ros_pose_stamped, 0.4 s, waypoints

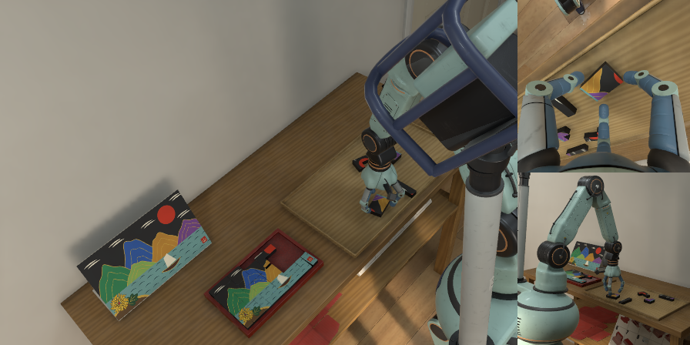R 334 -48 43, 0 0 -100, 88 47 0, 66, tips 0 -41 146, 36 21 147, -35 21 147. Base. Camera -226 748 1221, 56 -40 -73, -69 -71 -13
pose: {position: {x: 0.3335, y: -0.0481, z: 0.0430}, orientation: {x: -0.513, y: -0.858, z: 0.001, w: 0.000}}
gripper: {position: 0.0660}
thumb: {thumb_x: 0.0000, thumb_y: -0.0408, thumb_z: 0.1464}
index: {index_x: 0.0356, index_y: 0.0205, index_z: 0.1470}
middle: {middle_x: -0.0355, middle_y: 0.0207, middle_z: 0.1467}
base: {forward: 0.0000, left: 0.0000, turn_left: 0.000}

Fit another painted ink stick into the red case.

pose: {position: {x: 0.3346, y: -0.0470, z: 0.0234}, orientation: {x: -0.514, y: -0.858, z: 0.001, w: 0.000}}
gripper: {position: 0.0657}
thumb: {thumb_x: 0.0000, thumb_y: -0.0409, thumb_z: 0.1464}
index: {index_x: 0.0356, index_y: 0.0206, index_z: 0.1469}
middle: {middle_x: -0.0355, middle_y: 0.0208, middle_z: 0.1467}
base: {forward: 0.0000, left: -0.0002, turn_left: 0.000}
